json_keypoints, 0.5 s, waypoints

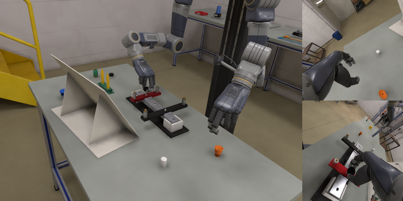R 379 -81 101, 0 0 -100, -9 100 0, 20, tips 15 28 124, 24 62 125, 6 65 125, -10 42 56, -22 42 51. L 421 398 195, 0 0 -100, -97 -24 0, 44, tips 15 -17 124, 23 -76 126, 6 -76 125, -10 -40 66, -21 -39 59. Base. Camera 962 792 635, -50 -71 -50, -83 55 5
{"right": {"points": [379.4, -80.3, 221.3, 381.1, -100.7, 101.3, 377.4, -60.4, 101.2], "thumb": [14.8, 28.0, 124.0], "index": [24.3, 62.0, 125.2], "middle": [6.1, 65.0, 125.1], "ring": [-10.5, 42.3, 55.8], "little": [-22.1, 41.7, 50.8]}, "left": {"points": [421.1, 398.1, 315.2, 390.0, 390.1, 195.2, 452.2, 405.6, 195.2], "thumb": [15.4, -17.2, 124.5], "index": [23.4, -76.4, 125.9], "middle": [5.8, -76.0, 125.0], "ring": [-10.0, -39.9, 65.8], "little": [-21.1, -39.0, 59.2]}, "base": [0.0, 0.0, 0.000]}

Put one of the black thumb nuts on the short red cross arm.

{"right": {"points": [377.7, -81.7, 207.6, 379.1, -94.7, 87.6, 377.0, -69.0, 87.5], "thumb": [16.3, 48.2, 117.4], "index": [22.2, 51.0, 121.6], "middle": [5.8, 54.1, 121.1], "ring": [-10.7, 42.6, 55.5], "little": [-21.7, 41.7, 50.7]}, "left": {"points": [421.8, 397.7, 315.2, 390.5, 389.6, 195.2, 453.2, 405.2, 195.2], "thumb": [15.5, -17.8, 124.4], "index": [23.9, -76.8, 125.9], "middle": [5.8, -76.8, 125.0], "ring": [-10.0, -40.0, 66.0], "little": [-21.1, -38.9, 58.5]}, "base": [-0.3, 0.1, 0.000]}
